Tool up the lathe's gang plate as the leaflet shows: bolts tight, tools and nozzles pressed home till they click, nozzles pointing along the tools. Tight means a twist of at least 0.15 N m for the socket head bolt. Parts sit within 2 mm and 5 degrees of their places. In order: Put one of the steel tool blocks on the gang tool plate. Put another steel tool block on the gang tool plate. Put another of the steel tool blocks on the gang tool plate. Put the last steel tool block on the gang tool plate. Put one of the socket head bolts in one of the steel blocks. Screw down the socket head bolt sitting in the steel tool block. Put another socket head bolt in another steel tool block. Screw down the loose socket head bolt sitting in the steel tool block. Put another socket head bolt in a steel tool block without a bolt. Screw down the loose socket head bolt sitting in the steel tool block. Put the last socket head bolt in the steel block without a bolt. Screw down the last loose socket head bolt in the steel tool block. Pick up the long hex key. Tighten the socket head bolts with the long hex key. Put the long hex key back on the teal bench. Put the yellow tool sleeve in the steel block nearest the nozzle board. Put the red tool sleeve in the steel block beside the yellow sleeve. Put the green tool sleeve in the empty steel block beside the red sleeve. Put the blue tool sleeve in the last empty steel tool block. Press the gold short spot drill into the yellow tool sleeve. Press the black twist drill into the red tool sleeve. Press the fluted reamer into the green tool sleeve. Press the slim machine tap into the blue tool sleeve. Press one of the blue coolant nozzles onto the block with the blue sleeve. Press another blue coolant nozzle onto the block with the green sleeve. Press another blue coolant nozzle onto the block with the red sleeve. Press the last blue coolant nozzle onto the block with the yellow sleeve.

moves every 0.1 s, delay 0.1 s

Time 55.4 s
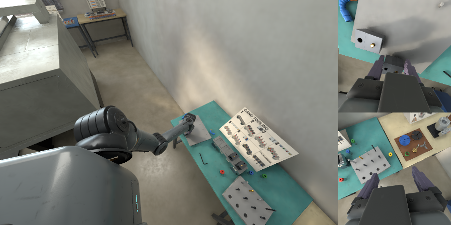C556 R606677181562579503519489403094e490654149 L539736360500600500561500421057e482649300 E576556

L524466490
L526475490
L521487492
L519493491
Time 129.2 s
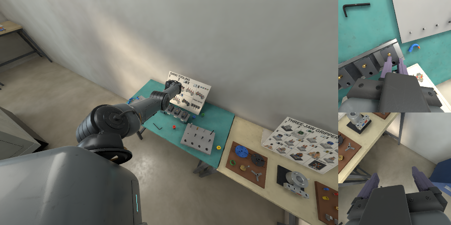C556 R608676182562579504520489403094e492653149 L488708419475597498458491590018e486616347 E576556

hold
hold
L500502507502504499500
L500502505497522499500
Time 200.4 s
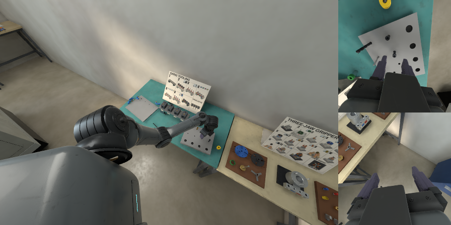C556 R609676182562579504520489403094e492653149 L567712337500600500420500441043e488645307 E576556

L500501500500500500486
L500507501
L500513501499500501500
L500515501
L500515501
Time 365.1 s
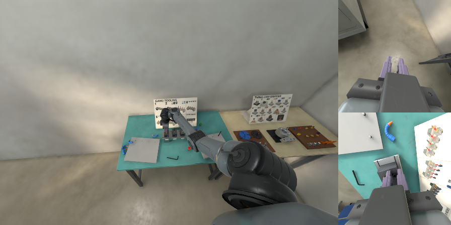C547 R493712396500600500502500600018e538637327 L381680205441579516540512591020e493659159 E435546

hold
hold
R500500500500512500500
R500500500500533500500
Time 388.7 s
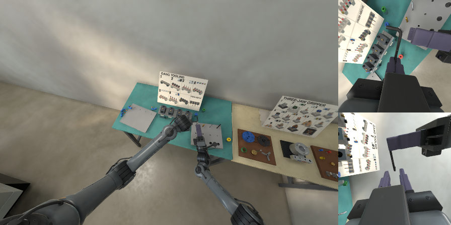C559 R545673329485461591478412459022e573647213 L526677332522588542514539409006e445646254 E515560

R497494514
R498494514
R498494512
R498496510
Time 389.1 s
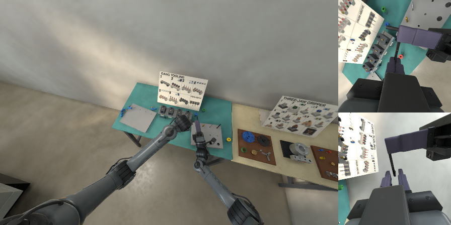C559 R544670335485460591478412458022e570646217 L526677332522588542514540409006e445646254 E515560

R499498506
R499498503
hold
hold
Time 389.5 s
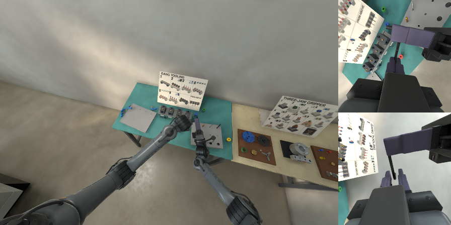C559 R543669337485460591478412458022e569646219 L526677332522588542514539409006e445646254 E515560

R500500500500499500478
hold
hold
hold
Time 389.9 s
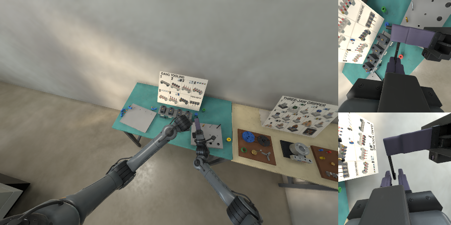C559 R543669337484461591479412458022e570646219 L526677332522588542514539409006e445646254 E515560

hold
hold
hold
hold
hold
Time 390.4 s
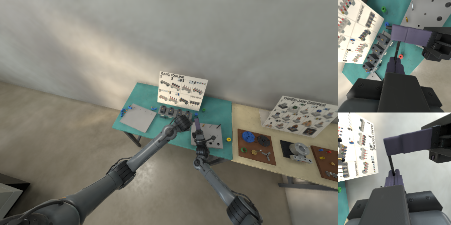C559 R543669337484461591479412458005e570646219 L526677332522588542514539409006e445646254 E515560

hold
L500500500500500500516
hold
hold
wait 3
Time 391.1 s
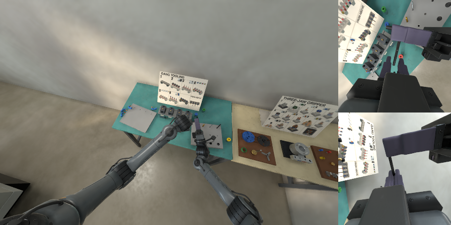C559 R543669337484461591479412458005e570646219 L526677332522588542514539409022e445646254 E515560

L498494497
L495483492
L486481493500496499500
L473488498500489496500
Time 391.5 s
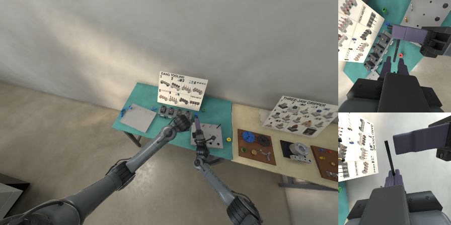C559 R543669337484461591479412458005e570646219 L525672330522588542515540409022e444646253 E515560

L463496503500485495500
L461500506500484494500
L462503508500483494500
L462504508500483494500
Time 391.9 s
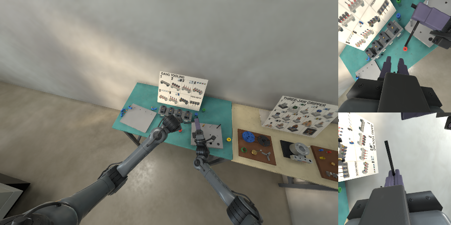C559 R543669337484461591479412458005e570646219 L509670332519586546538537415022e435649249 E515560

L461504508500484494500
L461504508500484494500
L462504508501483493500
L462503508501483493500
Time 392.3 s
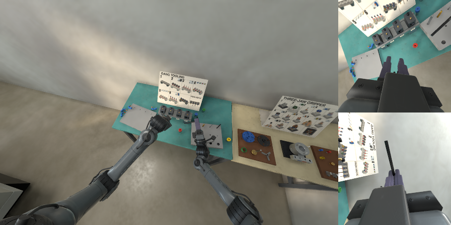C559 R543669337484461591479412458005e570646219 L492672335515585551562532428022e426651244 E515560

L461503507501484493500e489503484
L462503508502484493500e493504482
L462504507502484493500e496503482
L462503508502484493500e498503482
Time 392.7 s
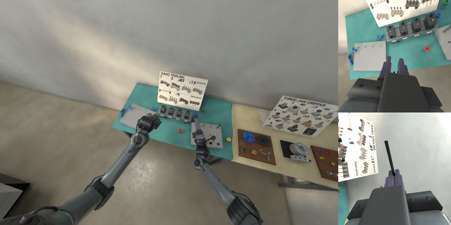C559 R543669337484461591479412458005e570646219 L474673339511582556581525447022e421652236 E515560

L461503508501484493500e502503483
L461504508501484492500e506503484
L465504507502486493500e507502486
L472503505502489495500
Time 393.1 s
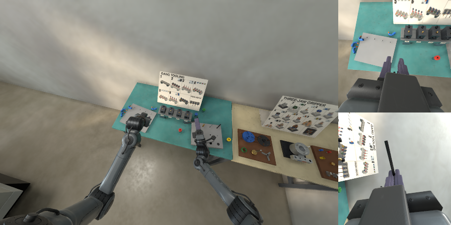C559 R543669337484461591479412458005e570646219 L457675342507580560594515469022e423654228 E515560

L481502503501492497500
L492500502
L498500501500499500500
hold
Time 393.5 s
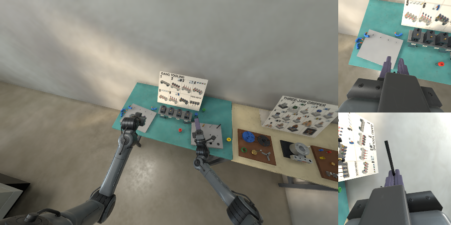C559 R543669337484461591479412458005e570646219 L450676343504579561597512478022e425654225 E515560

hold
B500501503
B501502511
B502504522
B503507533
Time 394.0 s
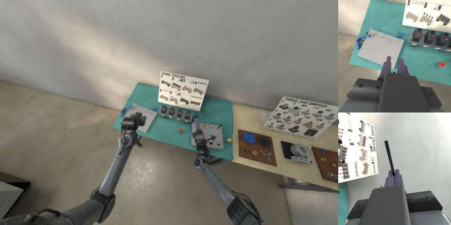C559 R542669338484461590479412458005e570646220 L449676343504579561597512479022e424654225 E515560

B503509543
B502510552
B502512560
L500500499 B502514567
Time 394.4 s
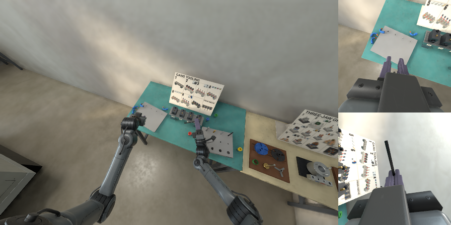C559 R539667340482460590480412457005e568643223 L446673344503579561597512481022e423652225 E515560

B503515572
B504515575
B505516576
B505515575
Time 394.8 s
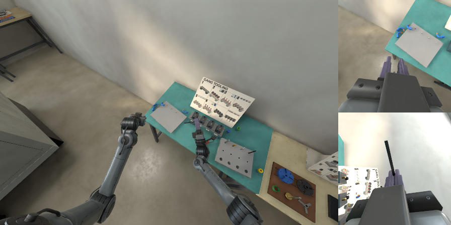C559 R537670339482460590480412457005e568646222 L445676342502579561597512481022e423655223 E515560

B505515573
B505514570
B504513565
B504511557
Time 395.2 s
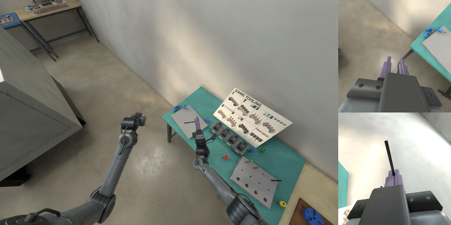C559 R540668340482460590480412457005e569645222 L447674343503579561597512481022e425653224 E515560

B504510549
B503508540
B502506529
B501503518
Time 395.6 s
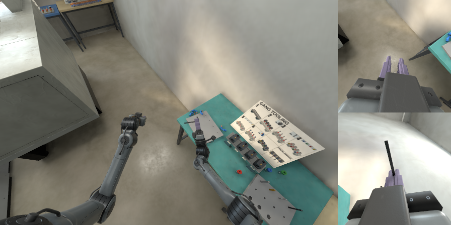C560 R540670340483460590479412457005e569646222 L448676344503579561597512480022e424655225 E515560

hold
hold
hold
hold
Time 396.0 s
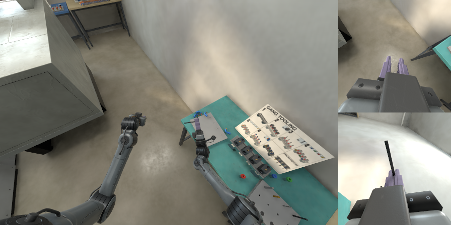C560 R549664340485461591479412458005e575640222 L456670346505579561597512478022e430649228 E515560

hold
R507501497494500507500
R515502493488501515500
R521503489484501519500
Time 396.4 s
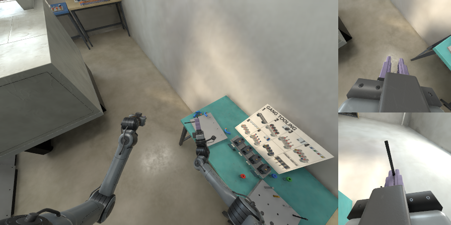C560 R550664340486463592483410461005e578640220 L456670346504579561597512478022e430649228 E515560

R523503488482501523500
R524503487481502524500
R523504487481503524500
R523503487482505525500
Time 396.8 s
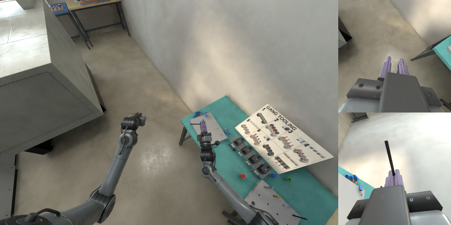C560 R560665334497486599514402487005e592638208 L456670346504579561597512478022e430649228 E515560

R523503486483507525500
R523503486484508524500 L500500500
R522503487486509522500
R517502490489508517500
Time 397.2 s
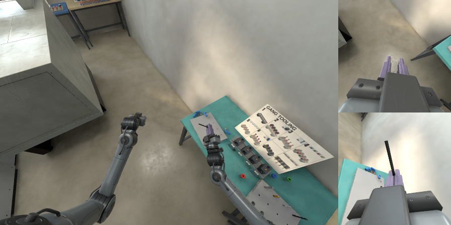C560 R570667328507514599550414508005e601635197 L456670346504579561597512478022e430649228 E515560

R513502492490507514500e510493493
R516503490489510517500e510493493
R521503487488513520500
R523503484487515521500
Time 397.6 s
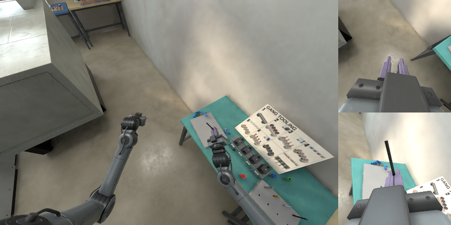C560 R577668324515533593573432513005e605632193 L456670346504579561597512478022e430649228 E515560

R523502484486518521500
R523503484487520521500
R523503485488521520500
R522502484488521519500
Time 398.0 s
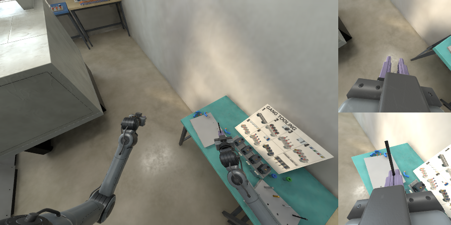C560 R588669316523557579592461501005e607631189 L456670346504579561597512478022e430649228 E515560

R521502484488521518500
R518502486490518514500
R513502490492513510500
R506501495496507506500
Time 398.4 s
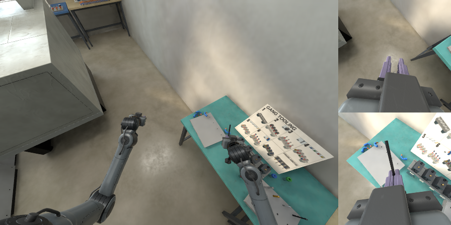C560 R597670309527575560596484476005e594639187 L456670346504579561597512478022e430649228 E515560

R501500499
hold
hold
R500500501500500500500
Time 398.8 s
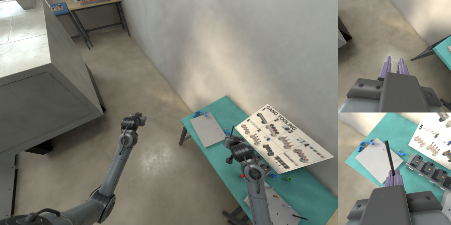C560 R599671308527579555595488471005e587643189 L456670346504579561597512478022e430649228 E515560

hold
R506502501499504503500
R518506503496511509500
R528511506494518514500
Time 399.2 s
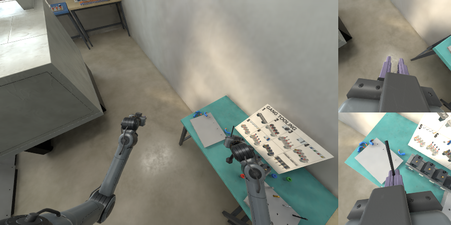C560 R600671308527580554594490468005e585643190 L456670346504579561597512478022e430649228 E515560

R533515507492523517500
R537516506490526517500
R538515507490527517500
R538514507490528516500
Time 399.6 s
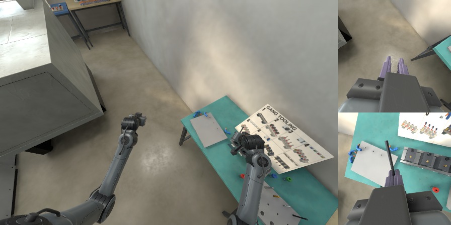C560 R614677310520591536580506440005e572645209 L456670346504579561597512478022e430649228 E515560

R537514507489528514500
R538514507488529512500
R539513507487529511500
R532512505489524509500
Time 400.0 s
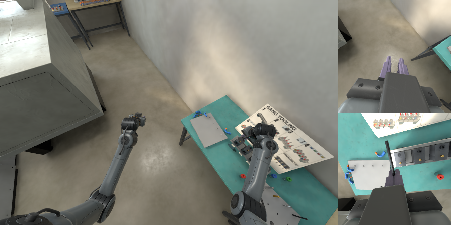C560 R630684314509599514545508411005e580636229 L456670346504579561597512478022e430649228 E515560

R521512503493515506500
R511511500497508503500
R505506500499504501500
R503502500499502500500
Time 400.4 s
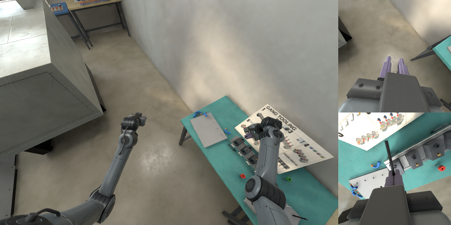C560 R640689315500600501520501402005e590623240 L456670346504579561597512478022e430649228 E515560

R502501501
hold
hold
hold
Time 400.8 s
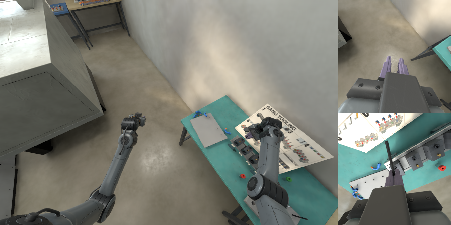C560 R641690316500600500518500402005e591622241 L456670346504579561597512478022e430649228 E515560

hold
R499505500
R499510500
R500511499
R501509500
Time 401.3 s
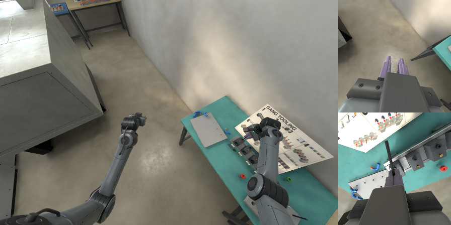C560 R640693315500600500518500402005e591621242 L456670346504579561597512478022e430649228 E515560

R500507500
R500505501
R500505500
R500504500
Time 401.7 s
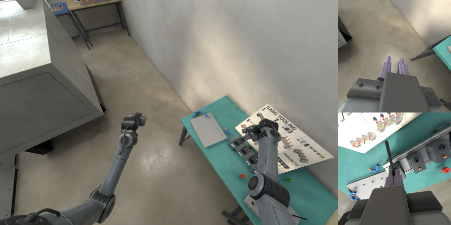C560 R640696315500600500518500402005e592620242 L456670346504579561597512478022e430649228 E515560

hold
R500502500
R500502499
R499502499
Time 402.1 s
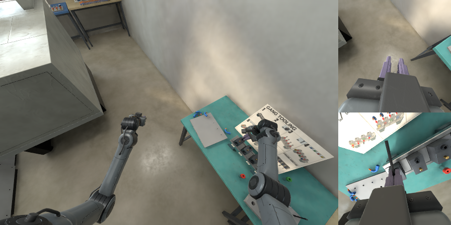C560 R640697315500600500518500402005e592620242 L456670346504579561597512478022e430649228 E515560

hold
hold
R499503500500502500500
R499504501500504500500
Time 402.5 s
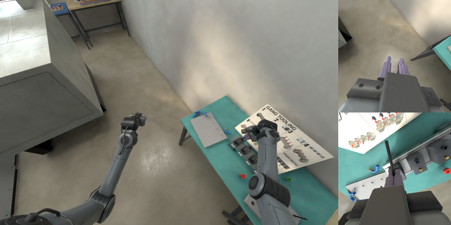C560 R640697315500600500518500402005e592620242 L456670346504579561597512478022e430649228 E515560

R498504501500504500500
R497503500500504500500
R496503499501504500500
R496503498501504500500
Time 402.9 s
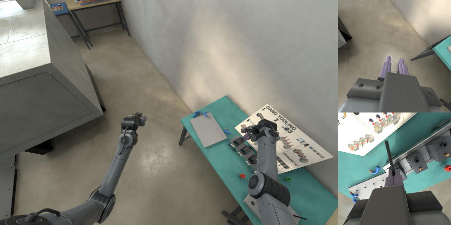C560 R641697315500600500511500401005e592620243 L456671346504579561597512478022e430649228 E515560

R496503498500504501500
R496503497499504501500
R497504496499504501500
R498504496499503501500
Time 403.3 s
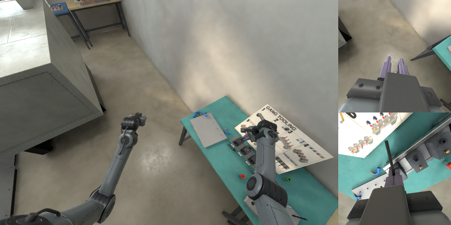C559 R640697315501600501505500400005e590622242 L456670346504579561597512478022e430649228 E515560

R499504496499503501500
R499504496499504501500
R500504496499504501500
R501504497499504500500
